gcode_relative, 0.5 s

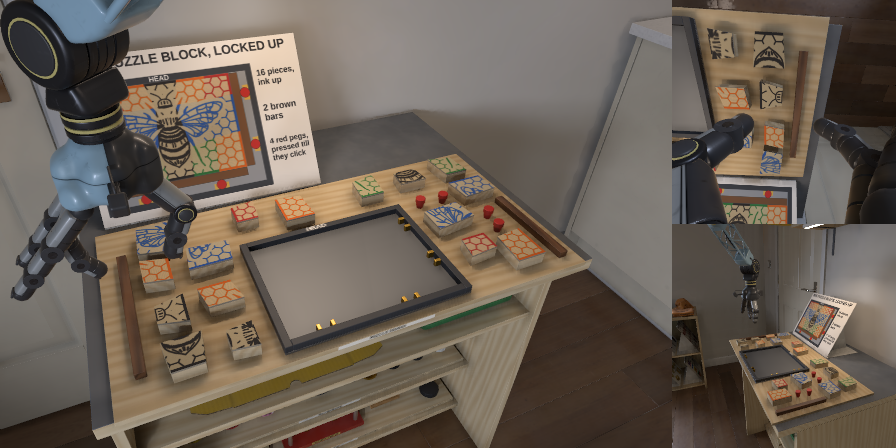R 798 223 152, 0 0 -100, 32 95 0, 70, tips 0 -47 174, 30 125 157, 0 46 177, -30 122 159. Camera 263 371 591, 58 -54 -62, -68 -74 1

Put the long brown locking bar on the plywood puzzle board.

M2
